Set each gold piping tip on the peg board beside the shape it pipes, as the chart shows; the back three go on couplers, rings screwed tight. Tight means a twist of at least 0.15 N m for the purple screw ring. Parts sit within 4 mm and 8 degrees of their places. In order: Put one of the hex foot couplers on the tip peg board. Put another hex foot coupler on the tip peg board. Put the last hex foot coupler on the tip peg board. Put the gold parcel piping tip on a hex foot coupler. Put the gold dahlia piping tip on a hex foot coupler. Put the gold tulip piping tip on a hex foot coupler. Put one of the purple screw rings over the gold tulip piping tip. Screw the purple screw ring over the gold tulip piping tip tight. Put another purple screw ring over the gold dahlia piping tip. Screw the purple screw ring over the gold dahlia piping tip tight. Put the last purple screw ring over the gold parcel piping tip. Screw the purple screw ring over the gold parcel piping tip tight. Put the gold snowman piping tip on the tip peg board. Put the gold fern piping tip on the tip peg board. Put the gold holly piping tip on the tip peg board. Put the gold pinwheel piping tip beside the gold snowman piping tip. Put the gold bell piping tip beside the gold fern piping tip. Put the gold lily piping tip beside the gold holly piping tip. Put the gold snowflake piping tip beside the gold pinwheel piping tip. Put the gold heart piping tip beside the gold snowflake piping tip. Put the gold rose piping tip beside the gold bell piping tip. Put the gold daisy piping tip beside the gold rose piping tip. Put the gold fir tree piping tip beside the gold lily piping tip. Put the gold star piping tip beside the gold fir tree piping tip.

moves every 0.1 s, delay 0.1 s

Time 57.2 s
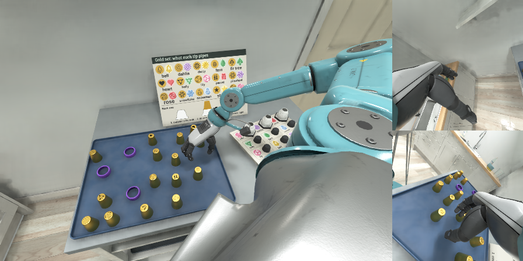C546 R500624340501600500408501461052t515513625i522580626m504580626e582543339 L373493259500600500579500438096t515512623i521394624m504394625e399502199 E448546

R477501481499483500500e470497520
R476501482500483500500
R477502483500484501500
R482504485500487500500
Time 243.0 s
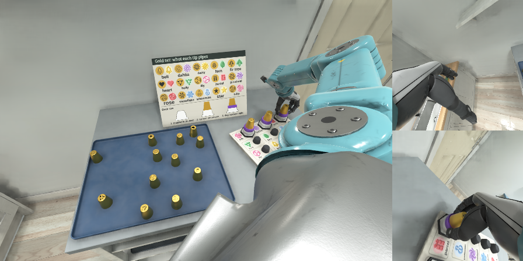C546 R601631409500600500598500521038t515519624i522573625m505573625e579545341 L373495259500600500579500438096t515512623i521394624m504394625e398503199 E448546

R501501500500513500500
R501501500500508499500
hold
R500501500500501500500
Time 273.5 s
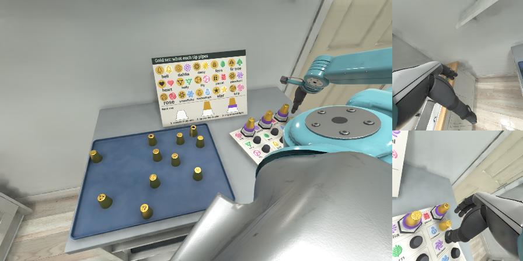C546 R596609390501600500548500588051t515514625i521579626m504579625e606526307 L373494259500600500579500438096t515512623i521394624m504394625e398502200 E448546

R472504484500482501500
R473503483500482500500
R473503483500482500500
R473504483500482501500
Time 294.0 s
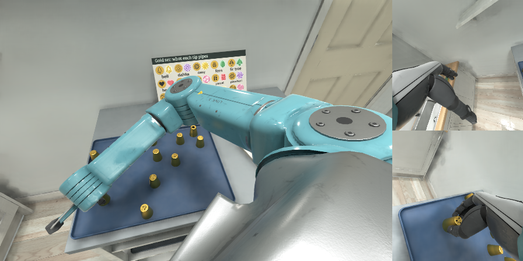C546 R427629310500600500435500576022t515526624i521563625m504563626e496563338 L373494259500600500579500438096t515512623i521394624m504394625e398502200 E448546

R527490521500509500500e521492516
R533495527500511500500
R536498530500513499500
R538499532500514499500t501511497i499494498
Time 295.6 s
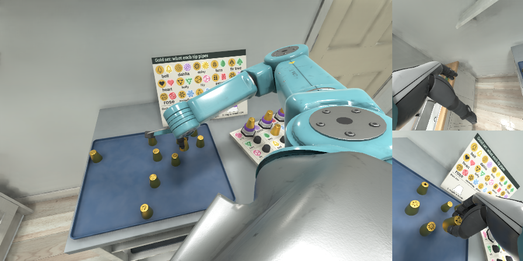C546 R491618355500600499505501600022t515526624i521563626m504562625e557550351 L373494259500600500579500438096t515512623i521394624m504394625e398502200 E448546

R547494517500514499500
R548494516500514500500
R549495515500514500500
R549495514500514500500
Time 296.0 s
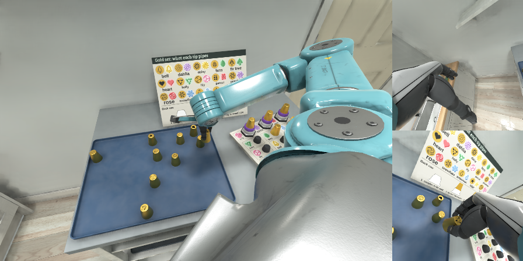C546 R511616362500600500526500597022t515526624i521563626m504562625e574544344 L373494259500600500579500438096t515512623i521394624m504394625e398502200 E448546

R549495513500514499500
R549495511500514499500
R549496510500514499500e529490474
R549497510500514500500
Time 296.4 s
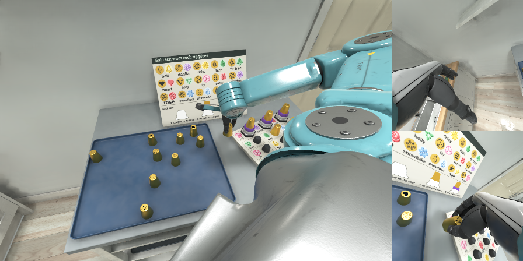C546 R532613367500600500545500589022t515526624i521563626m504562625e588538334 L373494259500600500579500438096t515512623i521394624m504394625e398502200 E448546

R548498509500514500500
R545500508500513499500
R539502506500510500500
R532506505501508500500
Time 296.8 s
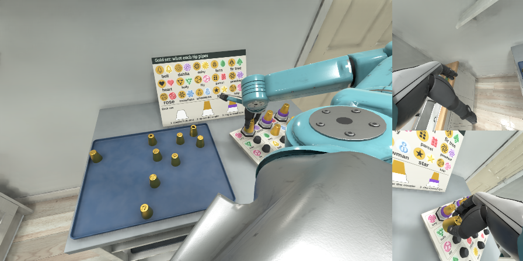C546 R553613371500600500562500578022t515526624i521563626m504562625e597534324 L373494259500600500579500438096t515512623i521394624m504394625e398502200 E448546

R526509504501507500500
R517514504500505499500
R509520503
R502524501
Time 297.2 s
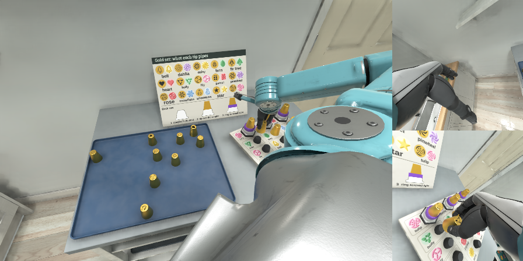C546 R564617373500600500570500571022t515526624i521563626m504562625e599532320 L373494259500600500579500438096t515512623i521394624m504394625e398502200 E448546

R500525500
R500523500
R500518500
R499513500
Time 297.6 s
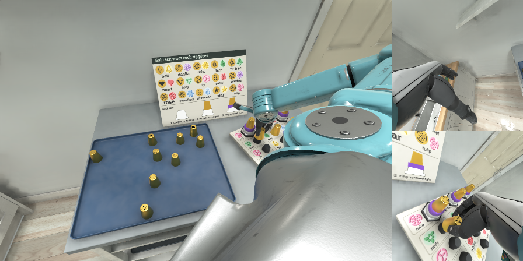C546 R565627373501600500570500571022t515526624i521563626m504562625e596535325 L373494259500600500579500438096t515512623i521394624m504394625e398502200 E448546

R499510500
R500508500
R500507500500500501500
R500506500
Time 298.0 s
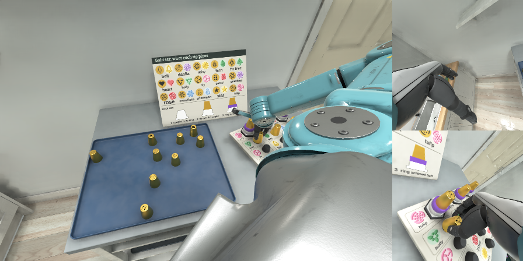C546 R564632373501600500570500571022t515526624i521563626m504562625e594536328 L373494259500600500579500438096t515512623i521394624m504394625e398502200 E448546

hold
Rt499511498i499494498m501496499
Rt499512497
Rt500513497i499493498
Rt500510498i500495498m500497499
Rt500503500i500498500m500499500
Rt500499500i500501500m500501500
Rt500499500i500501500
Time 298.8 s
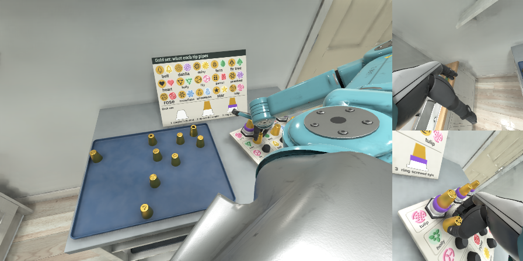C546 R564633373500600500570500571023t515524625i521563625m504563626e594536328 L373494259500600500579500438096t515512623i521394624m504394625e398502200 E448546

Rt500498500i500502500m500502500
Rt500498500i500503500m500503500
Rt500495500i500508500m500508500
Rt500490500i500513500m500514500
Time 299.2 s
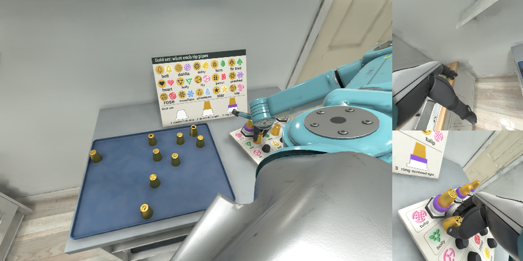C546 R564633373500600500570500571028t515522625i521566625m504565626e594536328 L373494259500600500579500438096t515512623i521394624m504394625e398502200 E448546

Ri500513500m500513500
Rt500495500i500508500
hold
hold
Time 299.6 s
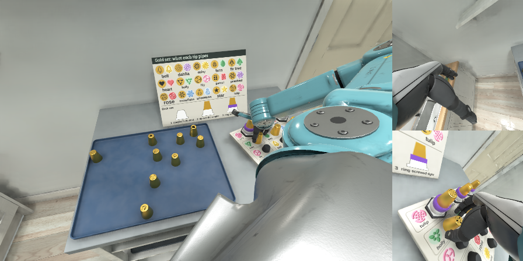C546 R564633373500600500570500571050t515514625i521579625m504579626e594536328 L373494259500600500579500438096t515512623i521394624m504394625e398502200 E448546

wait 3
R500494500e503501496
R500488500
R500482499
R500478499
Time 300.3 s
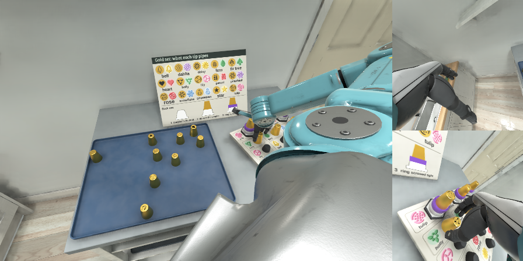C546 R564631373500600500570500571051t515514625i521579625m504580626e595536327 L373494259500600500579500438096t515512623i521394624m504394625e398502200 E448546

R500474501
R500473502
R495475501500498500500e508498489
R489479500500495500500
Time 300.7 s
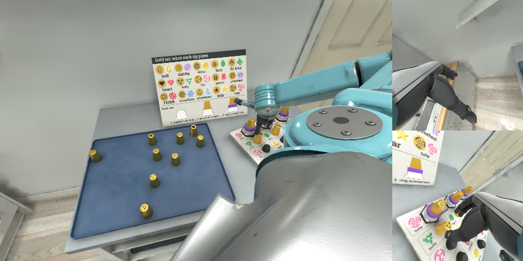C546 R564620373500600500570500571051t515514625i521579625m504580626e599533322 L373494259500600500579500438096t515512623i521394624m504394625e398502200 E448546

R480486500500491500500
R472493500500488500500
R464498501500485500500
R460502501500483500500
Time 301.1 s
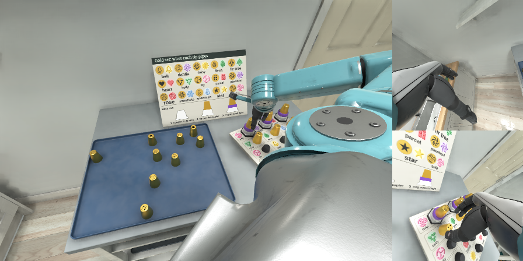C546 R555614374500600500559500581051t515514625i521579625m504580626e598534323 L373494259500600500579500438096t515512623i521394624m504394625e398502200 E448546

R458505501500483500500
R458506501500483500500
R459507500500482500500
R460508500500482500500
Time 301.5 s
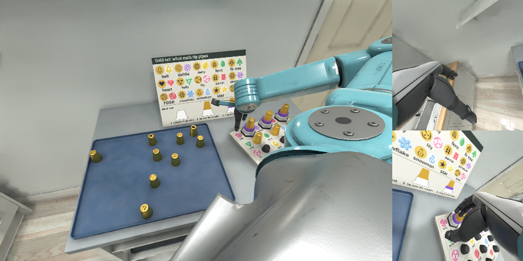C546 R537616374501600500536500593051t515514625i521579625m504580626e590537332 L373494259500600500579500438096t515512623i521394624m504394625e398502200 E448546

R460509500500482500500
R459509500500482501500
R458508500500482501500
R459508500500483500500
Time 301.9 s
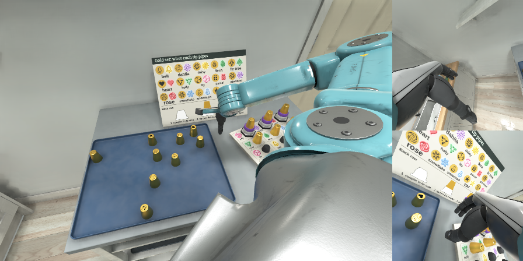C546 R521619374501600500513500599051t515514625i521579625m504580626e584540338 L373494259500600500579500438096t515512623i521394624m504394625e398502200 E448546

R459508500500483500500
R459508500500482501500
R459507501500482501500
R460505502500483500500
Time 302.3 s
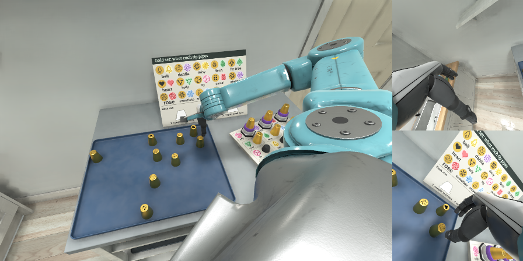C546 R502623374500600500484500599051t515514625i521579625m504580626e572546345 L373494259500600500579500438096t515512623i521394624m504394625e398502200 E448546

R464505501500485500500
R470505500500487501500e480503508
R475506500500489501500
R479507500500491500500
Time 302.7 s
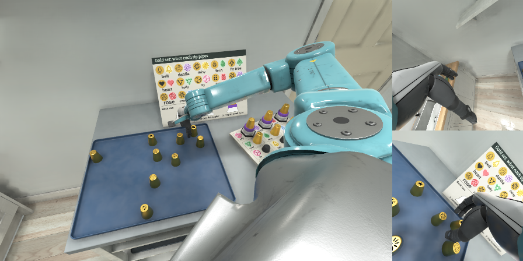C546 R487625375500600500463500593051t515514625i521579625m504580626e563548349 L373494259500600500579500438096t515512623i521394624m504394625e398502200 E448546

R487515499500495500500
R494520499500498501500
R499519500500499500500
R500515500
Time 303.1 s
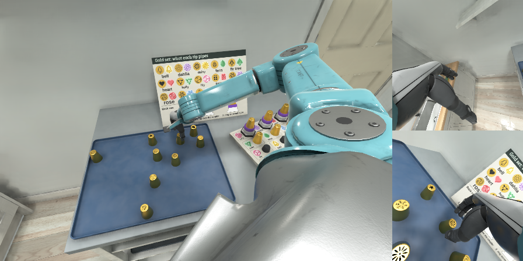C546 R482632374500600500457500590051t515514625i521579625m504580626e558551350 L373494259500600500579500438096t515512623i521394624m504394625e398502200 E448546

R501512499
R500509500
R500505500
hold
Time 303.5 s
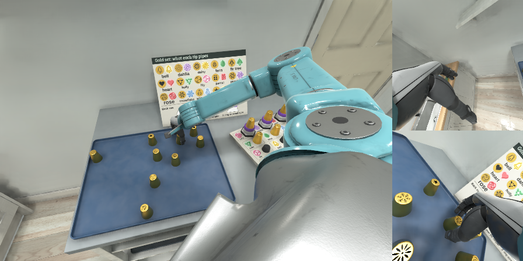C546 R482636374501600500457501590051t515514625i521579625m504580626e557552350 L373494259500600500579500438096t515512623i521394624m504394625e398502200 E448546

hold
Rt500504500i500497500m500497500
Rt500506500i500495500m500495500
Ri500495500m500495500
Rt500505500i500495500m500495500
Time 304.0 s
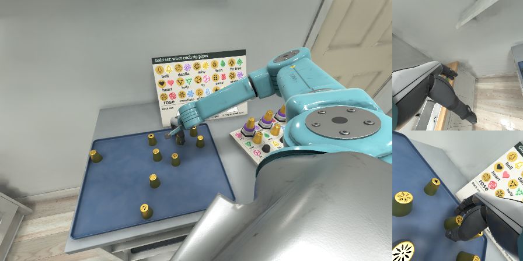C546 R482636374501600500457501590042t515518625i521575625m504575626e557553350 L373494259500600500579500438096t515512623i521394624m504394625e398502200 E448546

Rt500505500i500495500m500494500
Rt500505500i500495500m500494500
Rt500505500i500495500m500494500
Rt500505500i500495500m500494500
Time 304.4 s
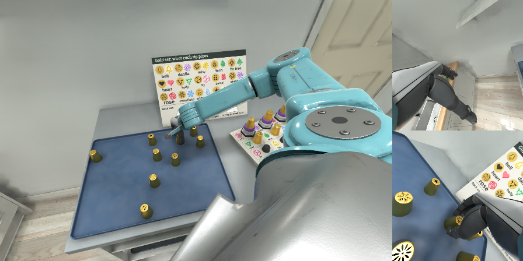C546 R482636374501600500457500590030t515524625i521569625m504569626e557553350 L373494259500600500579500438096t515512623i521394624m504394625e398502200 E448546

Rt500505500i500495500m500494500
Rt500506500i500495500m500494500
Rt500501500i500494500m500500499
Rt500504499i500498500m500498499
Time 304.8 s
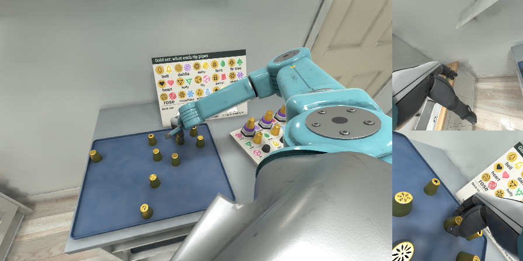C546 R482636374500600500457500590024t515525625i521565626m504565626e557553350 L373494259500600500579500438096t515512623i521394624m504394625e398502200 E448546

Rt501509497i500496498m500496498
Rt501512497i500496498
hold
Ri500495499m500495499
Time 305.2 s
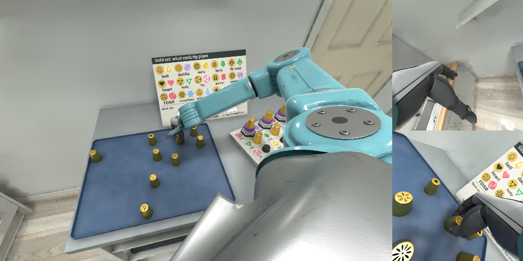C546 R482636374501600500457500590023t515527625i521564625m504565626e557553350 L373494259500600500579500438096t515512623i521394624m504394625e398502200 E448546

R500498500
R500493500
R501486501
R501479501
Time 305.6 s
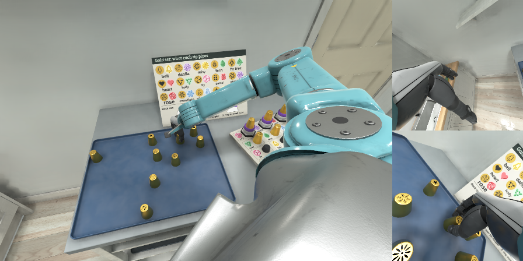C546 R482634374501600500457500590022t515527625i521564625m504565626e558552350 L373494259500600500579500438096t515512623i521394624m504394625e398502200 E448546

R506476501500502500500
R514475502500504500500
R525477503500506500500
R537479504500509500500
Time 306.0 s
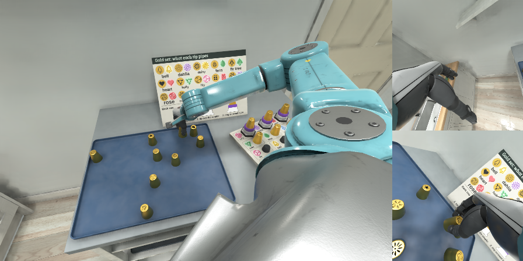C546 R486624375500600500460500592022t515527625i521564625m504565626e563548349 L373494259500600500579500438096t515512623i521394624m504394625e398502200 E448546

R546482504500511500500
R549484503500512500500
R550487504500512500500
R550489505500513500500
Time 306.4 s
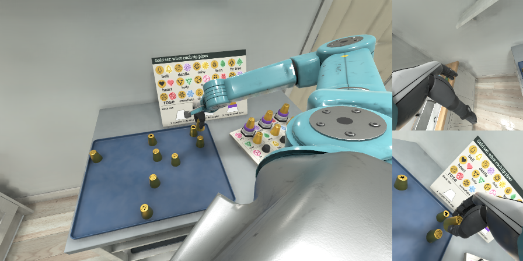C546 R506617377500600500476500597022t515527625i521564625m504565626e578543342 L373494259500600500579500438096t515512623i521394624m504394625e398502200 E448546

R550490505499513500500
R550491504499513499500e529490473
R550492504500513499500
R550493503500513500500
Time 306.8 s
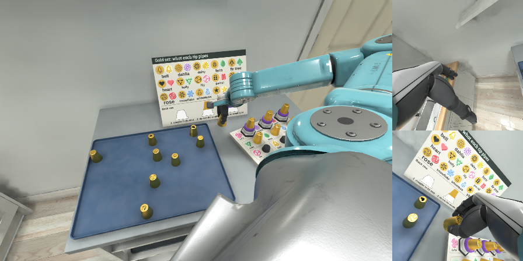C546 R530612379500600500497500600022t515527625i521564625m504565626e594536328 L373494259500600500579500438096t515512623i521394624m504394625e398502200 E448546

R551494503500512500500
R552494503500512499500
R553495504500513499500e517492471
R553495504500513500500
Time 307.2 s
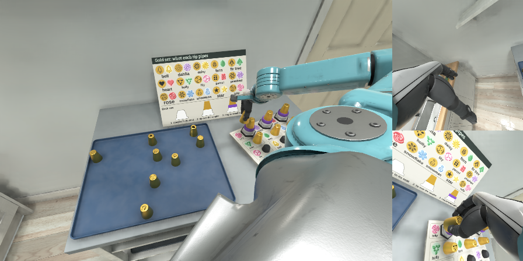C546 R549610380500600500513500599022t515527625i521564625m504565626e601532318 L373494259500600500579500438096t515512623i521394624m504394625e398502200 E448546

R552497504500513500500
R552499503500513499500
R552500503500513499500
R552501503500513500500
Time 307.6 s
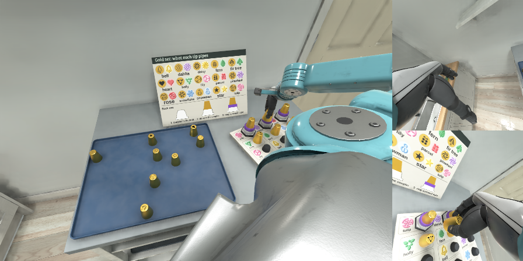C546 R572608381500600500532500595022t515527625i521564625m504565626e606529307 L373493259500600500579500438096t515512623i521394624m504394625e398502200 E448546

R552503504500513500500e505500487
R551505506500513500500t499509498m501494498
R549508506500513500500
R546511505500512499500
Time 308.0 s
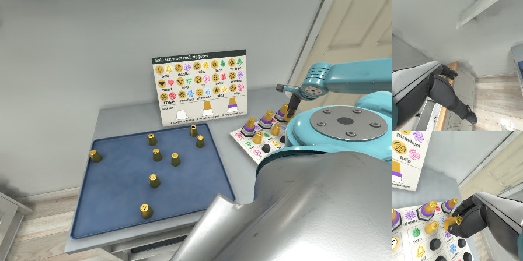C546 R594610383500600499550501587022t515527625i521564625m504565626e608528302 L373494259500600500579500438096t515512623i521394624m504394625e398502200 E448546

R540512504501510499500
R531514503501508500500t500511497i499494498
R523516501500506500500t501512497m500494497
R517519501500504499500
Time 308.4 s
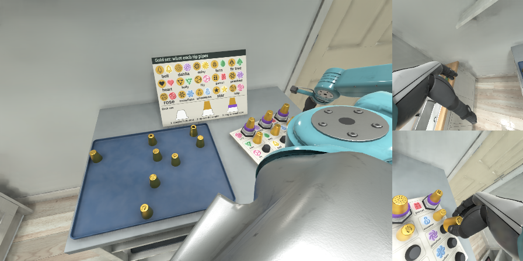C546 R610616384500600500561500579022t515527625i521563625m504565626e608530303 L373494259500600500579500438096t515512623i521394624m504394625e398502200 E448546

R511521501500502499500t500510498i499496499m500495498
R505523501
R502522500
R500519500
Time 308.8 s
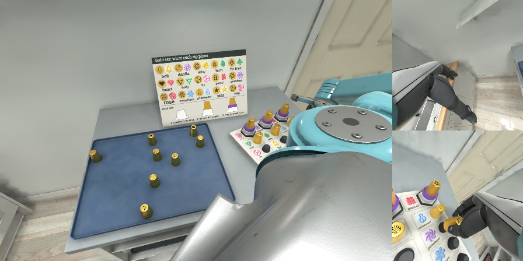C546 R614625385500600499563500577022t515527625i521564625m504565626e607534306 L373494259500600500579500438096t515512623i521394624m504394625e398502200 E448546

R500514500e499511503
R500510501
R500508500
R500508500
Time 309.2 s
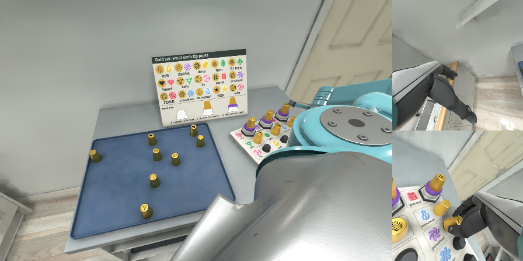C546 R614631385500600500563500577022t515527625i521564625m504565626e606538308 L373493259500600500579500438096t515512623i521394624m504394625e399502200 E448546

R500506500
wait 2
Rt501512497i500494498m501494498
Rt501513497i500493498
Rt500510498i500495499m500495499
Rt500503500i500499500m500498500
Rt500499500i500501500m500501500
Rt500499500i500502500
Rt500498500i499502500m500502500
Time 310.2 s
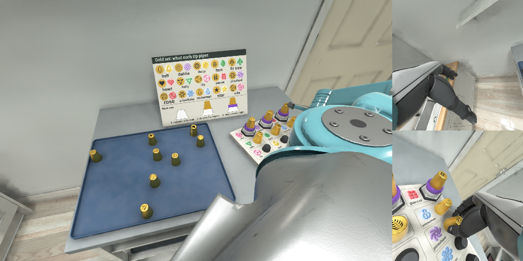C546 R614632385501600500563500577024t515525625i521564625m504566626e606539309 L373493259500600500579500438096t515512623i521394624m504394625e399502200 E448546

Rt500498500i499503500m500503500
Rt500495500i500506500m500507500
Rt500490499i500511500m500511499
Ri501511500m500511499
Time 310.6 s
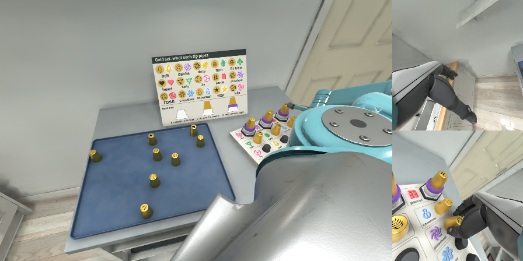C546 R614633385501600500563500577033t515522625i520569625m504571626e606539309 L373493259500600500579500438096t515512623i521394624m504394625e399502200 E448546

hold
Rm500503500
hold
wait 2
R500495500
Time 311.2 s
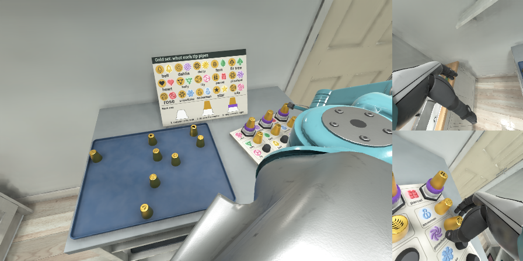C546 R614633385500600500563500577050t515514624i521579625m504580625e606539309 L373493259500600500579500438096t515512623i521394624m504394625e399502200 E448546

R500488500
R500481500
R500477500
R500473499
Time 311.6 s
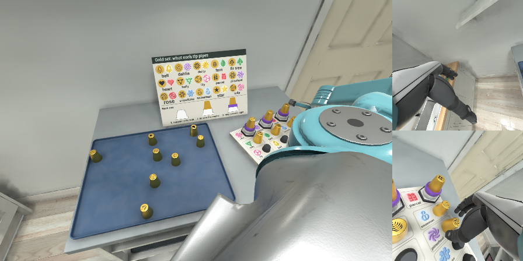C546 R614628385501600500563500577050t515514624i521579625m504580625e607536307 L373493259500600500579500438096t515512623i521394624m504394625e399502200 E448546

R499471499
R495472500
R489476500500498501500
R479483498500495501500
